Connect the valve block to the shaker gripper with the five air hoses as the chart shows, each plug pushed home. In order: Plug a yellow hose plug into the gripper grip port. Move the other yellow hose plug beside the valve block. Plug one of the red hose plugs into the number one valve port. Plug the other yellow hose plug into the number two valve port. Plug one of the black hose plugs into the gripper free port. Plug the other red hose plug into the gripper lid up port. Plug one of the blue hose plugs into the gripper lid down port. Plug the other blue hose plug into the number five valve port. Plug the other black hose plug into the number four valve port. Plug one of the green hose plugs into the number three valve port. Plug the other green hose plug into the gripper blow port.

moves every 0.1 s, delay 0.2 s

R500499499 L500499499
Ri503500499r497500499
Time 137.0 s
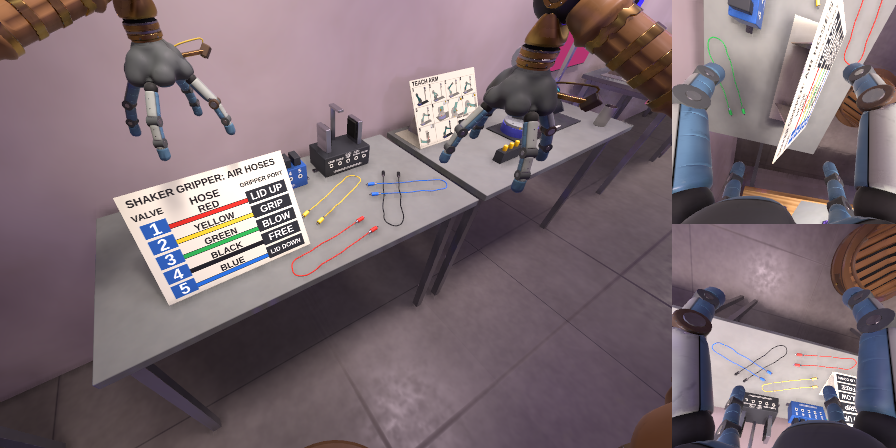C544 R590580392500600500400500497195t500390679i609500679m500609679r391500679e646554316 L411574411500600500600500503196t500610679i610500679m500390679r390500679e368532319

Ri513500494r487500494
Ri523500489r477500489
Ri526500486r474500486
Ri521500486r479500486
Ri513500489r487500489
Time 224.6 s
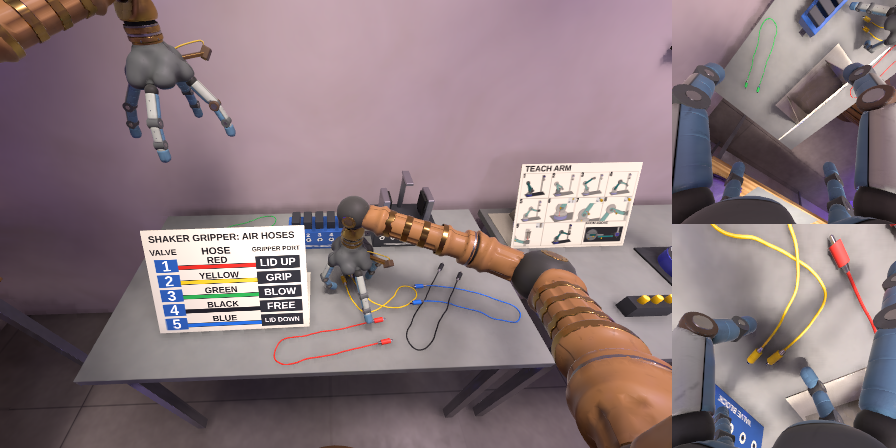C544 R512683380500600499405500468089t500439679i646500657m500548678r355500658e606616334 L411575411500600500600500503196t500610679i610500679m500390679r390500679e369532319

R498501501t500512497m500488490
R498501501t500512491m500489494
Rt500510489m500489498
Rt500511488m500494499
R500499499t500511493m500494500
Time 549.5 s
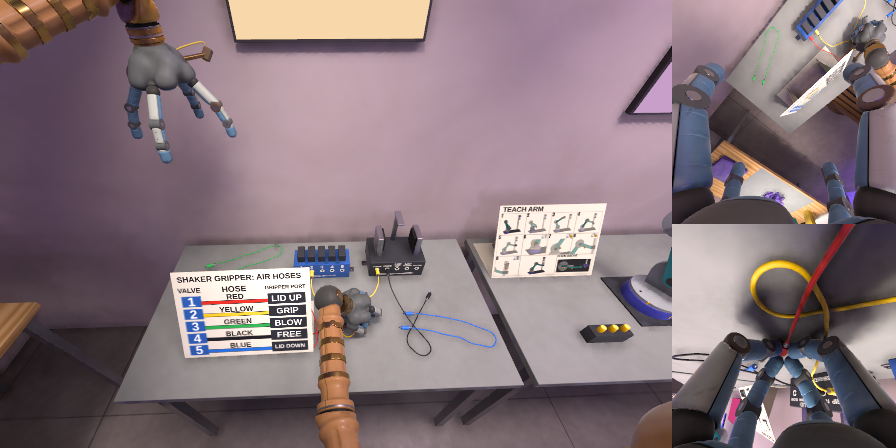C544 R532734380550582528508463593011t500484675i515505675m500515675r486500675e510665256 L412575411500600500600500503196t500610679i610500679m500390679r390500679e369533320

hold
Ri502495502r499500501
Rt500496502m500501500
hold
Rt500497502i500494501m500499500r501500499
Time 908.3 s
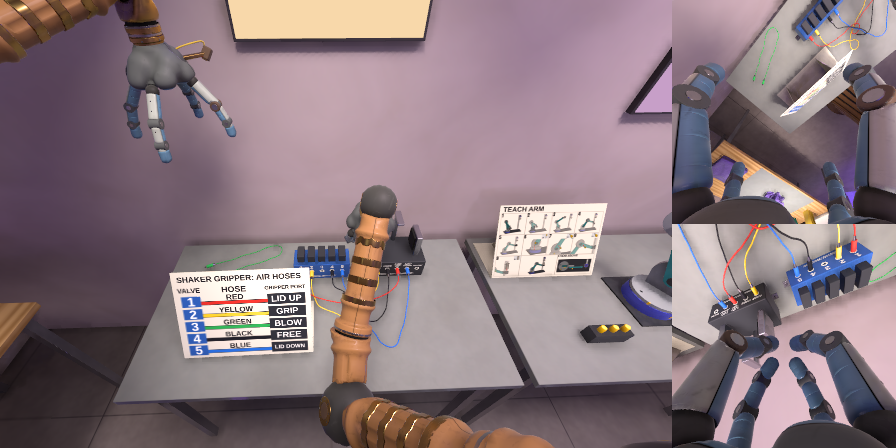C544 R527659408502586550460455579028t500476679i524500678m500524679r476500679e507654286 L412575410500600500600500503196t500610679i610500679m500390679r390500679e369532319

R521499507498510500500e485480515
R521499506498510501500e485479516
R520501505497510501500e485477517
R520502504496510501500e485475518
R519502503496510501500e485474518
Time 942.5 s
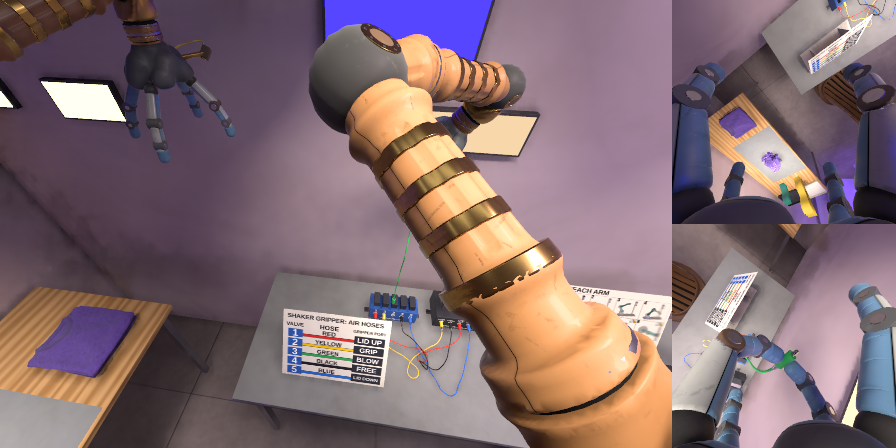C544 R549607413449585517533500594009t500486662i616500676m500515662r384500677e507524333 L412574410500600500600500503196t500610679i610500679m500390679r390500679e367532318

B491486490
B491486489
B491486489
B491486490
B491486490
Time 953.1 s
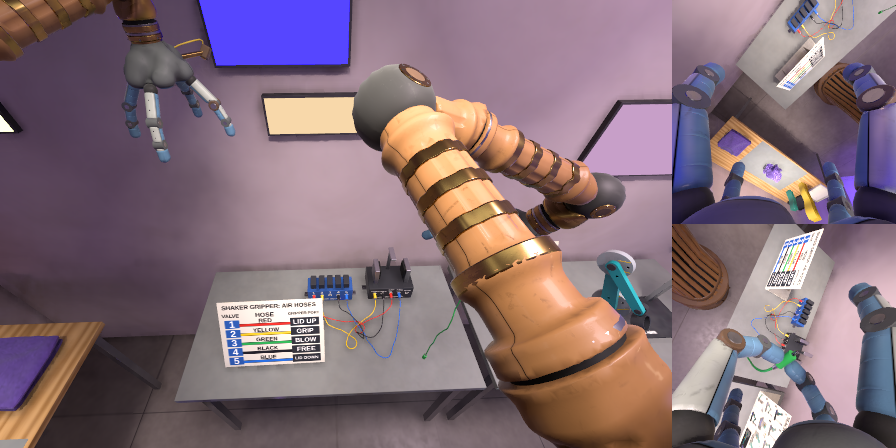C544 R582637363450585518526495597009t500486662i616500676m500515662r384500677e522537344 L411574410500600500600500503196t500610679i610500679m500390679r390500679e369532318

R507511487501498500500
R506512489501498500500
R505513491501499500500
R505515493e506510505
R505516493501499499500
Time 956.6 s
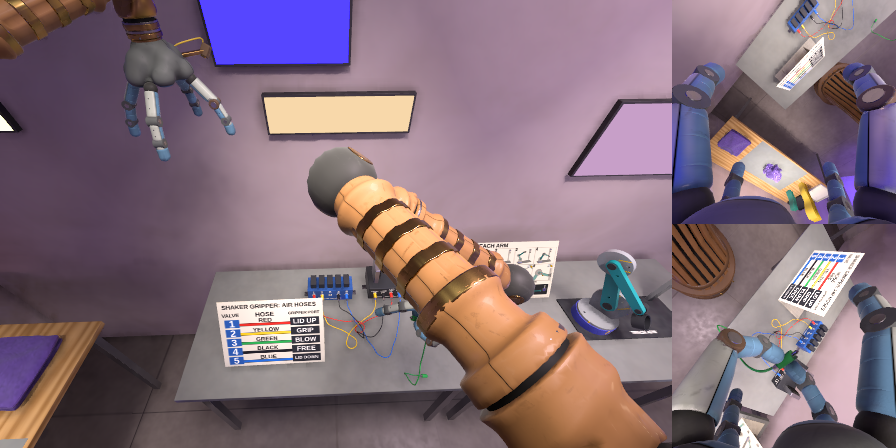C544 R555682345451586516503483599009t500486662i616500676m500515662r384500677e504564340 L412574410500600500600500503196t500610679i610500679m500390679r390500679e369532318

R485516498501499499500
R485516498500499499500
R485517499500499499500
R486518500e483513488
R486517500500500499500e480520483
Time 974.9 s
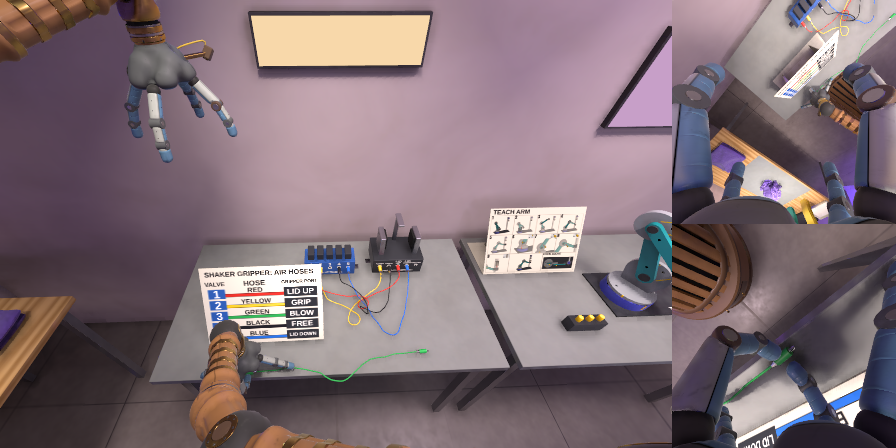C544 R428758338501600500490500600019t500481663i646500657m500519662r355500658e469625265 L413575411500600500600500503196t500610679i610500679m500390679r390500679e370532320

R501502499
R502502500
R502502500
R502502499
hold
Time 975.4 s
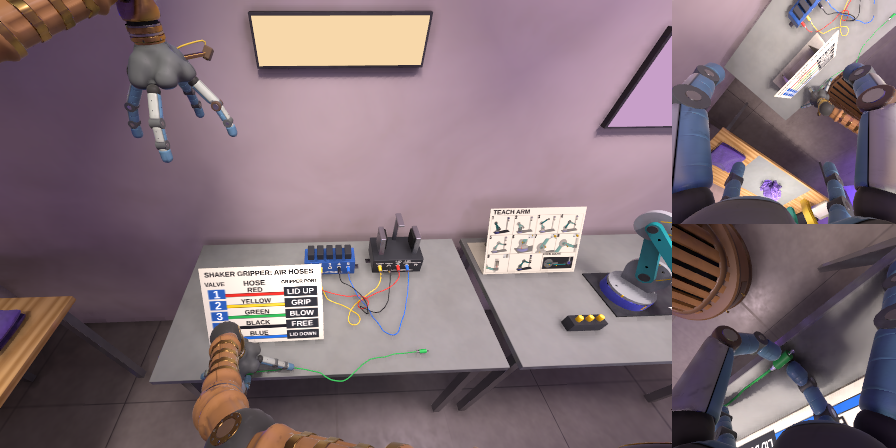C544 R428760338501600500490500600019t500481663i646500657m500519662r355500658e470626266 L412575410500600500600500503196t500610679i610500679m500390679r390500679e370532320

hold
R501499499m500500501
R501498499
R502498499
R502498498
R502498497
R501499496
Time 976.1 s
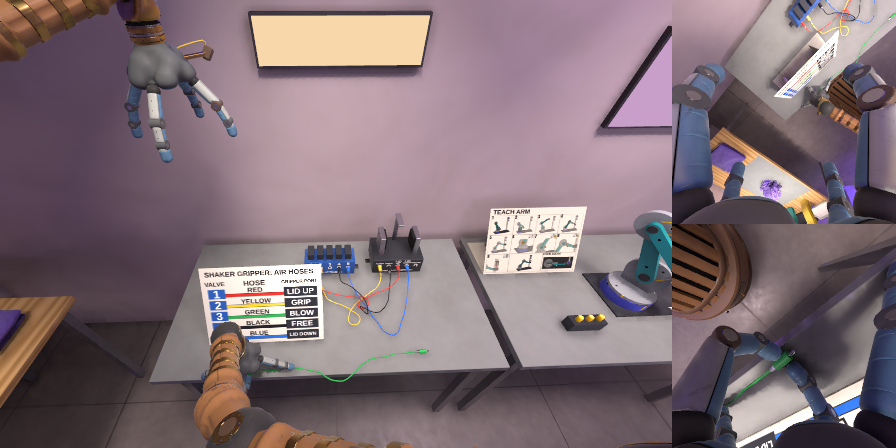C544 R428761338501600500490500600018t500481663i646500657m500519663r355500658e470626267 L412575411500600500600500503196t500610679i610500679m500390679r390500679e370532319

R501499496
R501498496
hold
R502499497
R502499497
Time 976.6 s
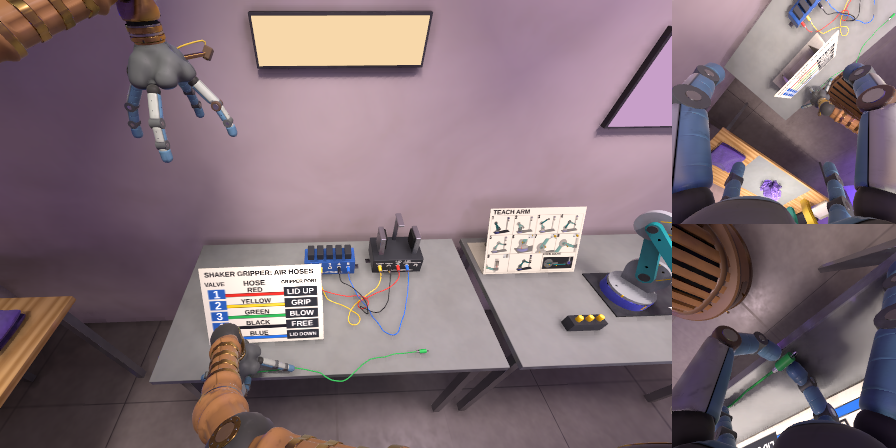C544 R428760337501600500490500600018t500481663i646500657m500519663r355500658e470626265 L412575410500600500600500503196t500610679i610500679m500390679r390500679e370532320

hold
hold
hold
R501495499t500497500m500503500
R502490499
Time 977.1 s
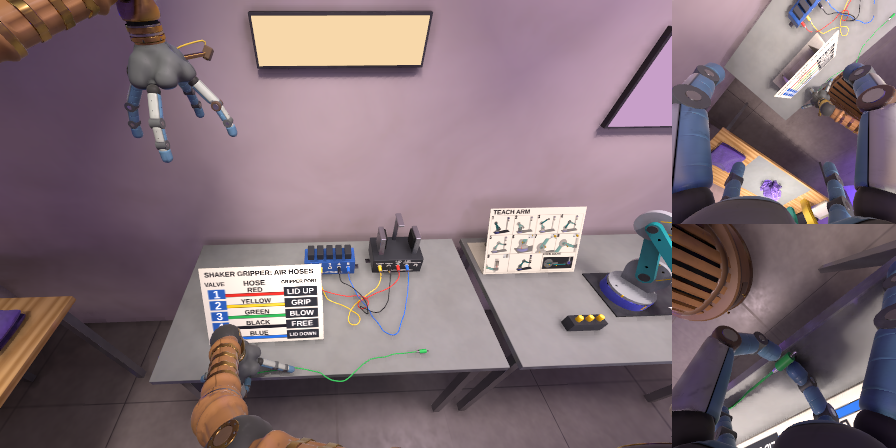C544 R428760336501600500490500600018t500481663i646500657m500519663r355500658e470626264 L412575411500600500600500503196t500610679i610500679m500390679r390500679e370532320

R502485499
R502481498t500499500
R501479499e492487497
R499479499
R499479498
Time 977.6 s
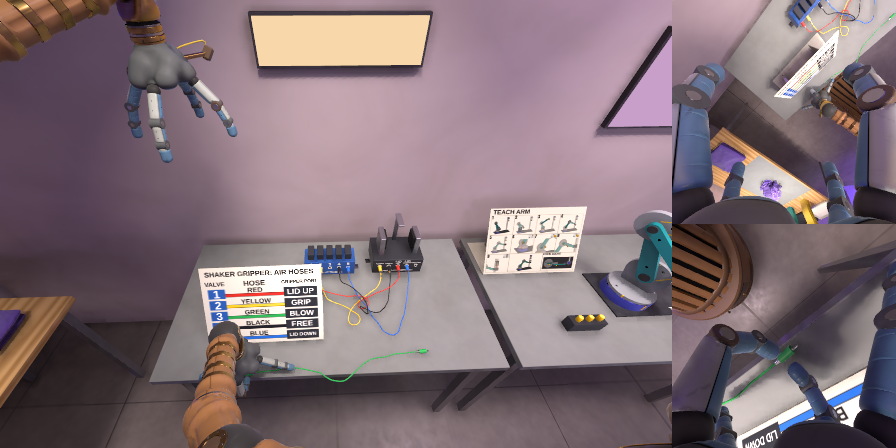C544 R428755336501600500490500600024t500478663i646500657m500522663r355500658e467623260 L412575410500600500600500503196t500610679i610500679m500390679r390500679e370532319

R502481498
R502481498
R502481498
R501480498
R501482497e494489499
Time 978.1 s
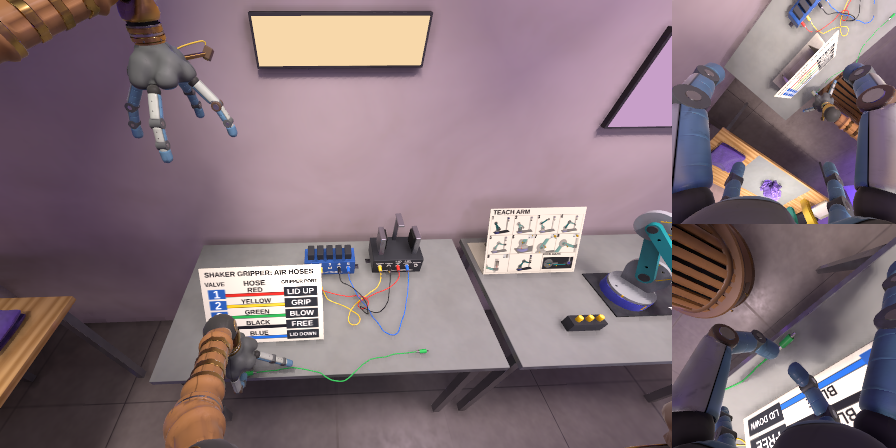C544 R428744336501600500490500600025t500478663i646500657m500522663r355500658e462616255 L413575411500600500600500503196t500610679i610500679m500390679r390500679e370532320

R501485497
R500489498
hold
R501498499
hold
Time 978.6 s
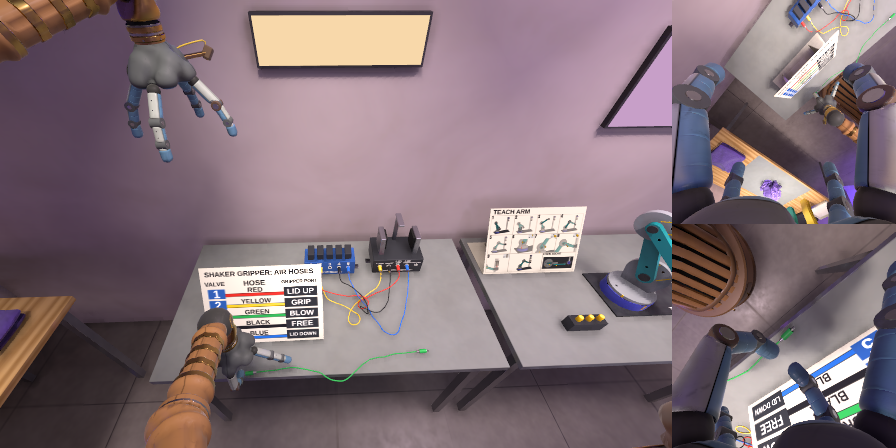C544 R428735335501600500490500600025t500478663i646500657m500522663r355500658e459610251 L413574411500600500600500503196t500610679i610500679m500390679r390500679e370532320

hold
hold
Re505512501
Re510522496
Re513527496
Re514527497
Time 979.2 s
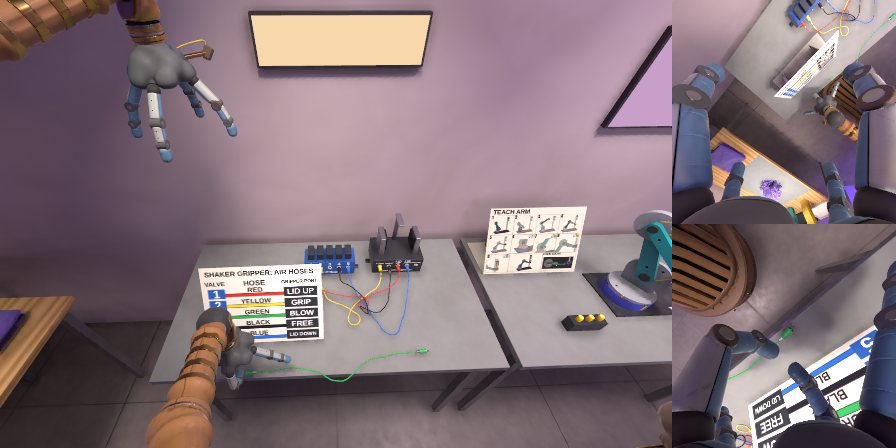C544 R428735335501600500490500600025t500478663i646500657m500522663r355500658e461614249 L413574411500600500600500503196t500610679i610500679m500390679r390500679e370532320

Re514526499
Re515525501
Re516525502
Re516524503
Re516523505
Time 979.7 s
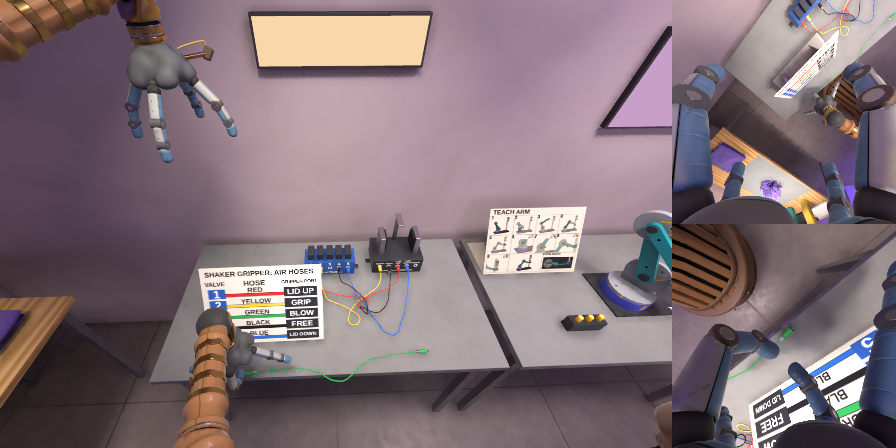C544 R428735335502600500490500600025t500478663i646500657m500522663r355500658e467626246 L413575411500600500600500503196t500610679i610500679m500390679r390500679e370532320

Re516522507
Re517521508
Re517520510
Re516518511
Re516517512
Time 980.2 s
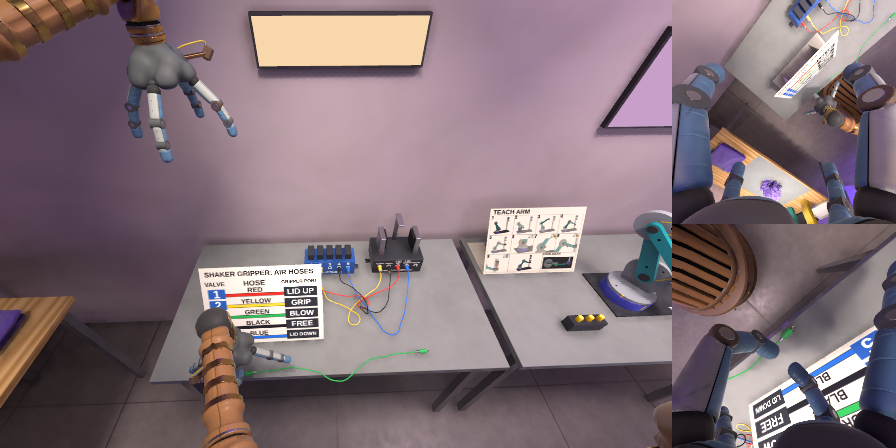C544 R428735335502600500490500600025t500478663i646500657m500522663r355500658e477639246 L412575411500600500600500503196t500610679i610500679m500390679r390500679e370532320

Re516516512
Re516515513
Re516513514
Re515512515
Re514511515
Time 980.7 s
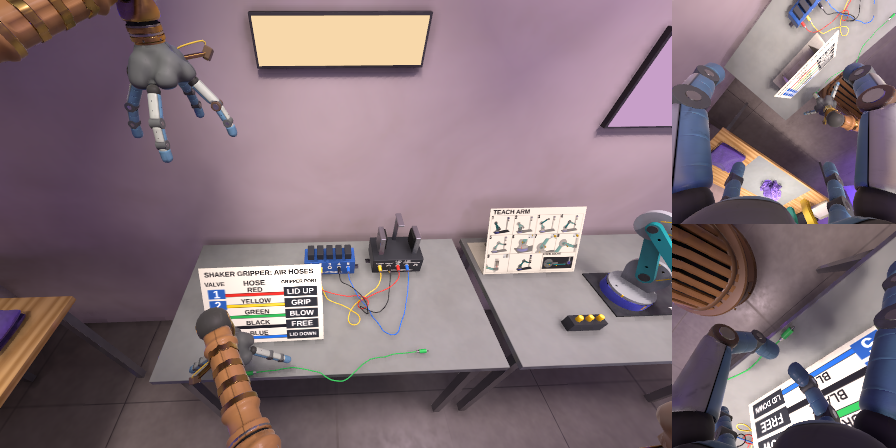C544 R428735335502600500490500600025t500478663i646500657m500522663r355500658e489651251 L412575411500600500600500503196t500610679i610500679m500390679r390500679e370532320

Re513510515
Re513508516
R501499500e513507516
Re512506516
Re511505516
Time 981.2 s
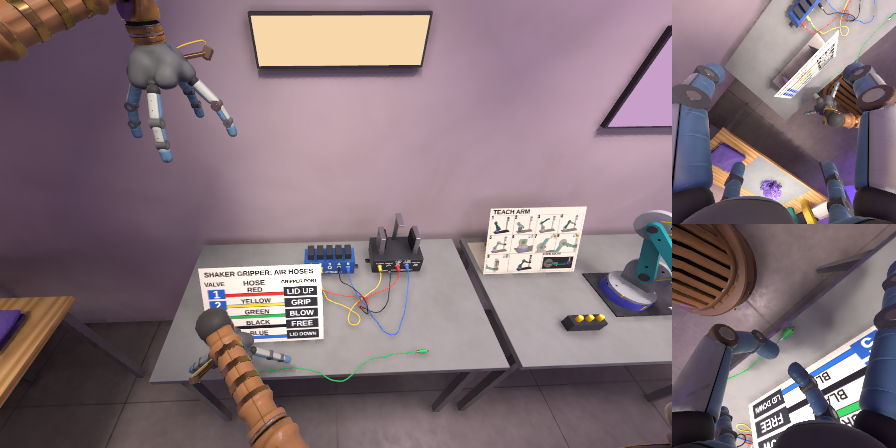C544 R428735335502600500490500600025t500478663i646500657m500522663r355500658e496656256 L412575411500600500600500503196t500610679i610500679m500390679r390500679e370532320

Re510504516
Re510504515
Re509503515
Re509502516
Re509501516
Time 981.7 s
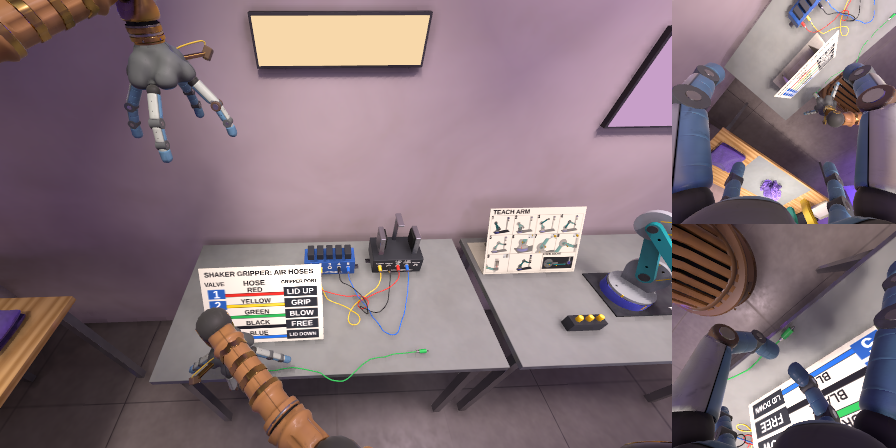C544 R428735335502600500490500600025t500478663i646500657m500522663r355500658e504660264 L412575411500600500600500503196t500610679i610500679m500390679r390500679e370532319

Re508501515
Re507500515
Re507500515
Re507499515
hold
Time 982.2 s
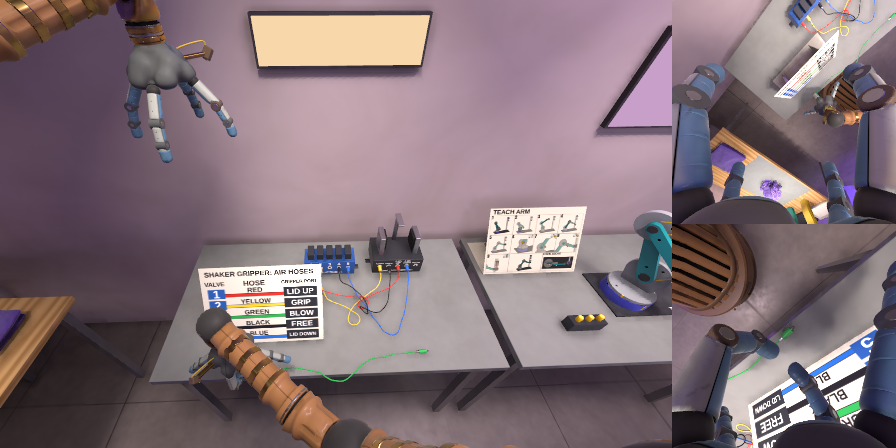C544 R428735335502600500490500600025t500478663i646500657m500522663r355500658e509662270 L412575410500600500600500503196t500610679i610500679m500390679r390500679e370532319

Re500498507
hold
hold
hold
hold
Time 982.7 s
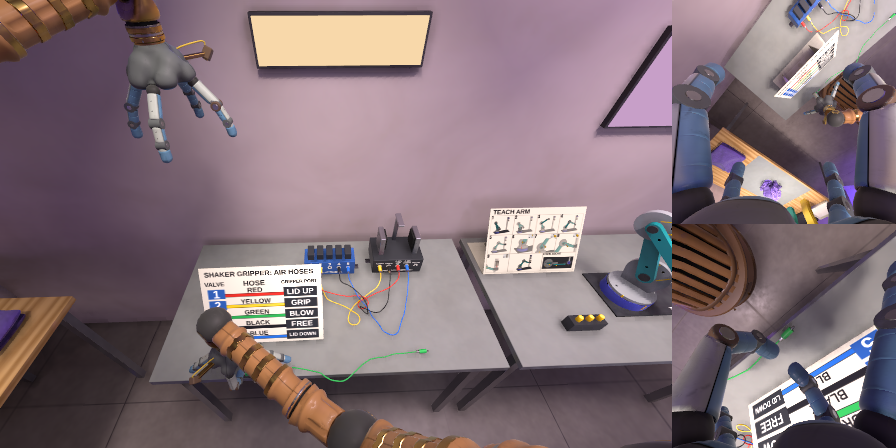C544 R428735335501600500490500600025t500478663i646500657m500522663r355500658e512662274 L412575410500600500600500503196t500610679i610500679m500390679r390500679e370532319

Rt500491507i496500504m500509507r504500503
Rt500470515i485500511m500531515r514500510
Rt500435518i473500517m500564518r525500516
Rt500431509i470500516m500568509r522500512
Rt500451500i478500510m500556499r514500506
Rt500474496i489500505r510500502
hold
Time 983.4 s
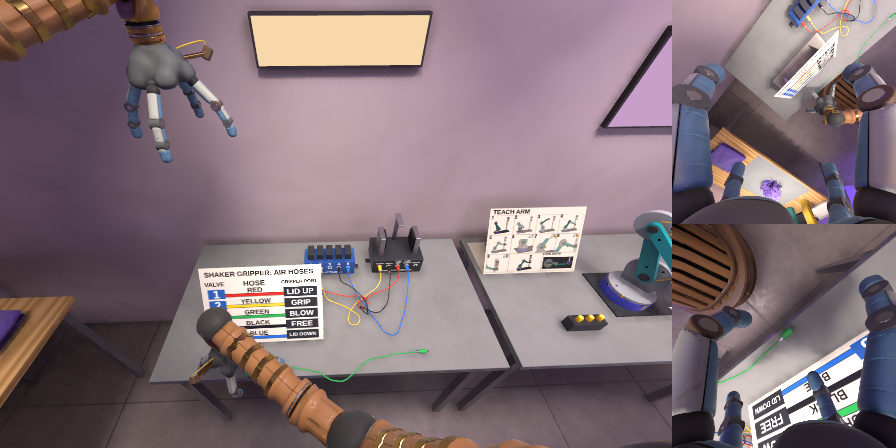C544 R428735335501600500490500600144t500416683i621500674m500580683r380500677e512662274 L412575410500600500600500503196t500610679i610500679m500390679r390500679e370532319

hold
R502499498502497500500t500505500i497500501m500498500r503500500
R502499498503492501500t500513500i491500500m500492500r508500500
R502500497505488501500i488500500m500488500r512500500
R502500497507486501500t500508499i489500499m500489499r511500499
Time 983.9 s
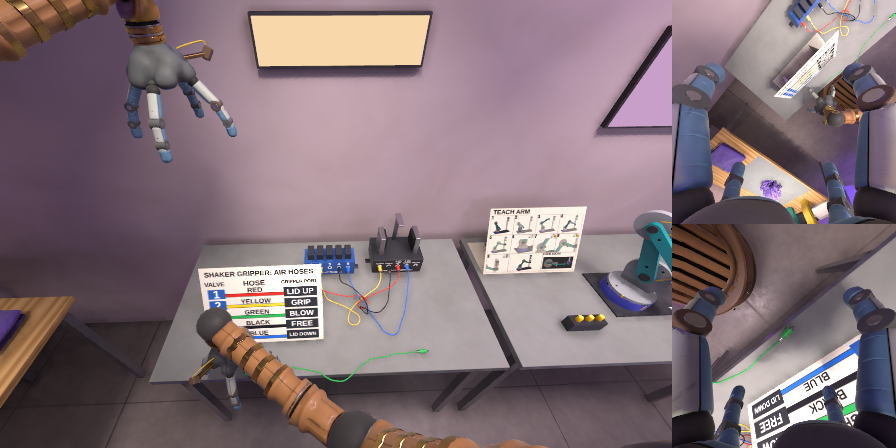C544 R428735335501600502486499599194t500394680i608500679m500607679r392500679e513663273 L412575410500600500600500503196t500610679i610500679m500390679r390500679e370532319

R502499497507484502500t500505499i489500499m500489499r511500499
R502499497507484502500t500505500i489500500m500489500r511500500
R501499497508484502500t500505500i488500500m500488500r513500500
R501499498508484502500t500506500i487500500m500487500r513500500
R501499498507484502500t500508500i488500500m500488500r512500500
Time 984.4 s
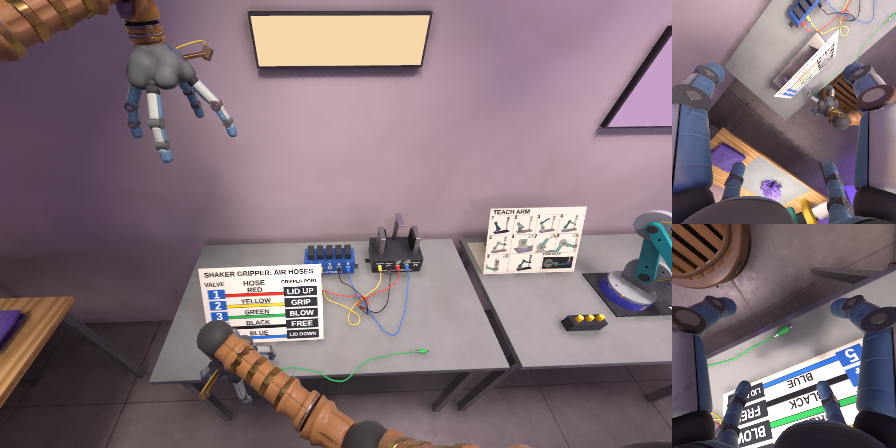C544 R428735334497599512462487591163t500407679i591500679m500590679r410500679e519667270 L412575410500600500600500503196t500610679i610500679m500390679r390500679e370532319

R502500498507484501500t500508500i488500500m500488500r513500500
R502499498508484502500t500509500i488500500m500488500r513500500
R502499498507484502500t500509500i488500500m500488500r512500500
R502499498507484502500t500510500i488500500m500488500r512500500
R502499498508484502500t500509500i488500500m500488500r512500500
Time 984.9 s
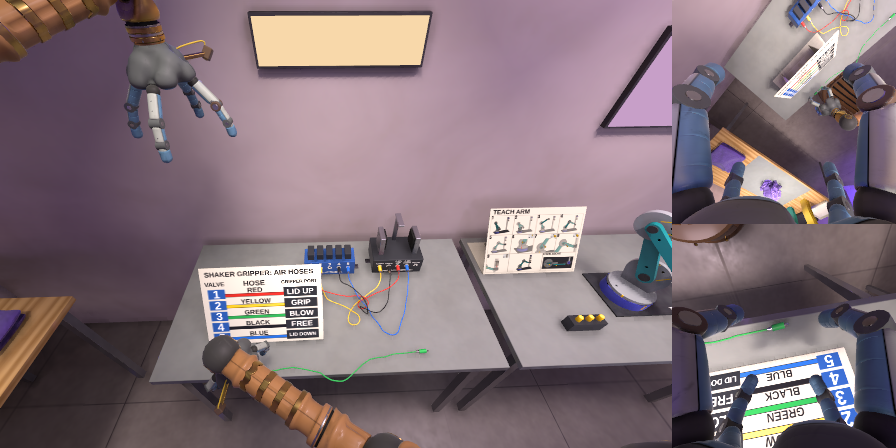C544 R428735334488596524436474572133t500419679i572500679m500571679r430500679e527671265 L412575411500600500600500503196t500610679i610500679m500390679r390500679e370532319

R503500497508484502500t500511500i488500500m500488500r512500500
R502499498507484502500t500512500i488500500m500488500r512500500
R502499499507484502500t500512500i488500500m500488500r512500500
R502499499507484502500t500512500i488500500m500488500r512500500
R502499499508484502500t500512500i488500500m500488500r512500500
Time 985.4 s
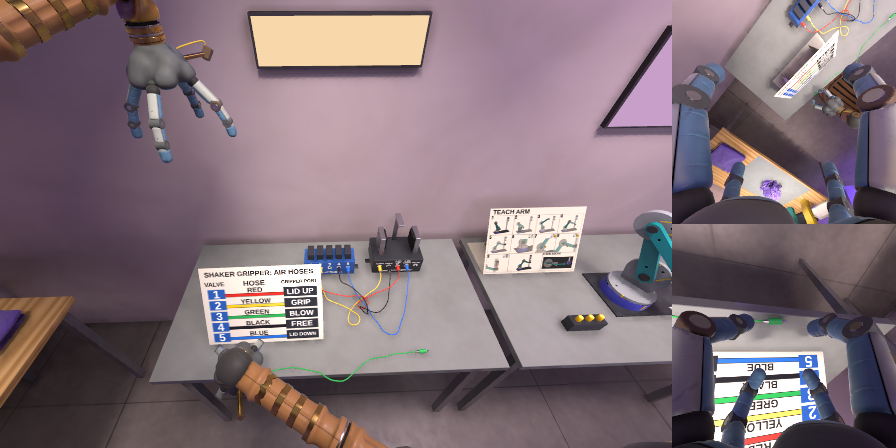C544 R428734334476592531418464544098t500436679i554500679m500553679r448500679e536674261 L412575411500600500600500503196t500610679i610500679m500390679r390500679e370532320

R502499499508484502500t500512500i488500500m500488500r512500500
R502498499507484502500t500512500i488500500m500488500r512500500
R503499499507485502500t500512500i488500500m500488500r512500500
R502498500508484502500t500513500i488500500m500489500r511500500
R502498500507484502500t500513500i494500500m500494500r506500500
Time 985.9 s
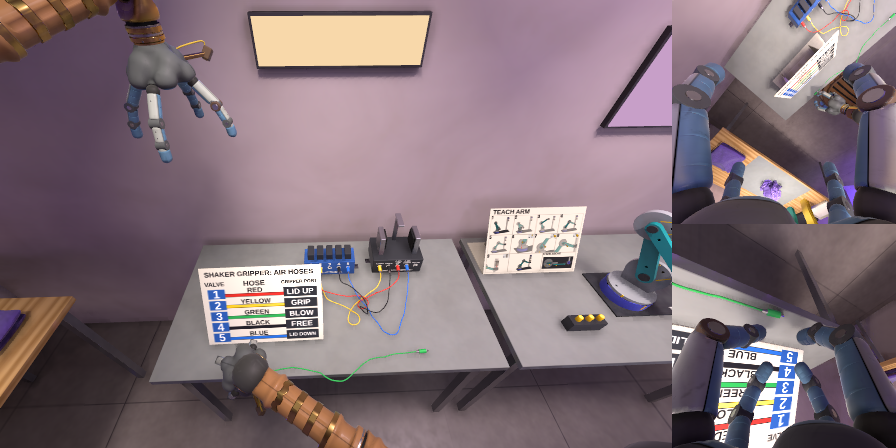C544 R428734334463587534410457511060t500455679i536500679m500535679r466500679e544676256 L412575411500600500600500503196t500610679i610500679m500390679r390500679e369532320

R502498500507484502500t500513500i495500500m500496500r504500500
R502499500507484502500t500502499i494500498m500494498r505500498
R502499500507484503500t500504497i490500496m500490496r509500496
R501498500508484503500t500502499i499500499m500499499r501500499
R502499500508484502500t500506499i497500499m500497499r503500499
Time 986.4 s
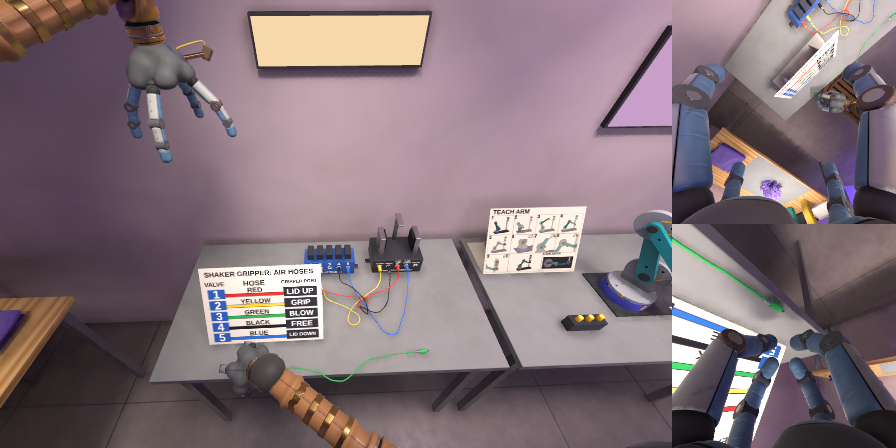C544 R428733334450581532413456477031t500473679i524500679m500524679r477500679e550677253 L412575411500600500600500503196t500610679i610500679m500390679r390500679e369532320

R502498500507484502500t500507498i495500497m500495497r505500497
R501498501507484502500t500507498i492500496m500492496r508500496
R501499502507484502500t500498502i506500502m500506502r494500502
R501498502507484502500i509500504m500509504r491500504
R501497502507483502500
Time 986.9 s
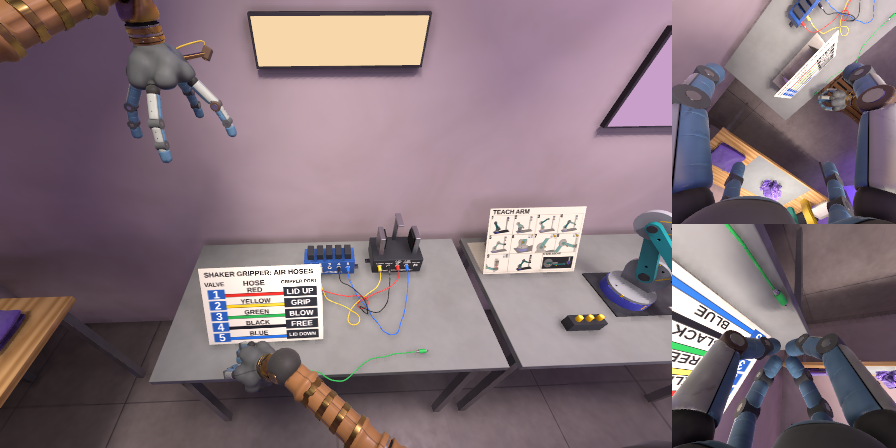C544 R427733334438574526427458446014t500481676i515500675m500515675r485500674e553678251 L412575411500600500600500503196t500610679i610500679m500390679r390500679e369532320

R502498502507483502500
R502499502507485502500
R501498502506488501500
R501498501504491501500
R501499499502495501500
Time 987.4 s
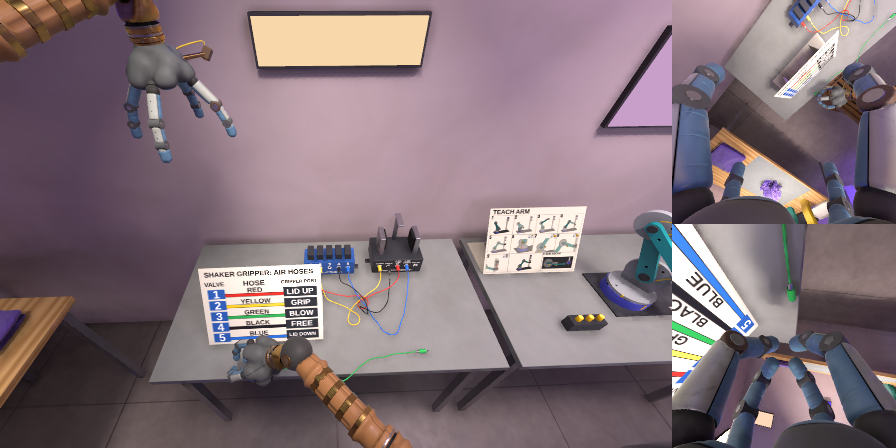C544 R427732335429569515450465421027t500477679i524500678m500524678r476500678e553678253 L412575411500600500600500503196t500610679i610500679m500390679r390500679e369532319

hold
R501499499
hold
R501500499
R501504499e497505502 L502504498e502507503
R501512499e497513502 L502512498e502515503
R501519499e498519503 L501519499e502521503
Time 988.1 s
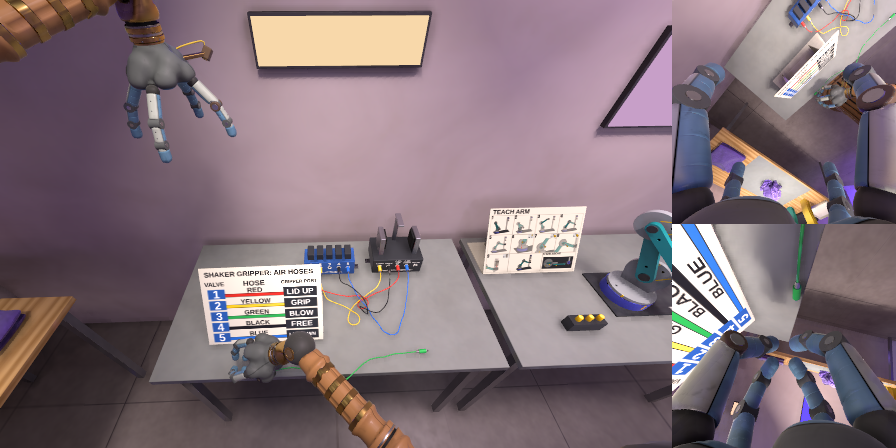C544 R427732336428568511457468416027t500477679i524500678m500524678r476500678e552678254 L412575411500600500600500503196t500610679i610500679m500390679r390500679e369532319

R501523500e498520503 L501523499e501524503
R501524500e498520503 L501524499e501524502
R501522498e498520502 L502521498e501522502
R502518499e498520502 L502517497e502521502
R501512498e498520502 L502512498e504518503
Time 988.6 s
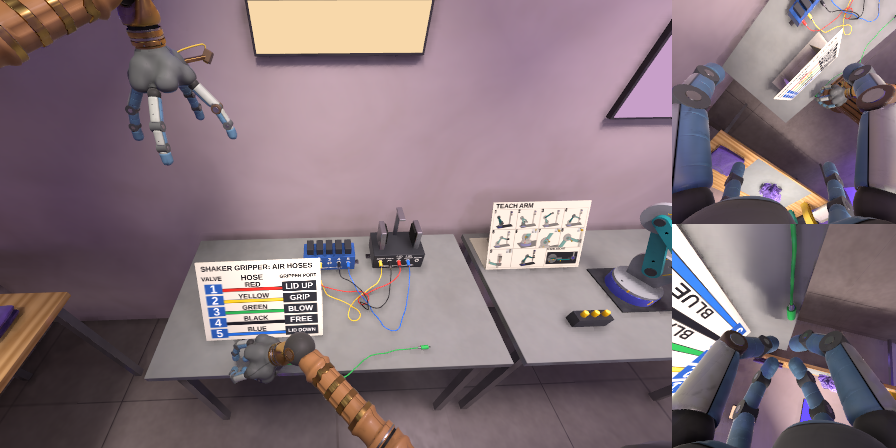C544 R427733336428568511457468416027t500477679i524500678m500524678r476500678e552677254 L412576411500600500600500503196t500610679i610500679m500390679r390500679e369533319

hold
hold
hold
hold
hold
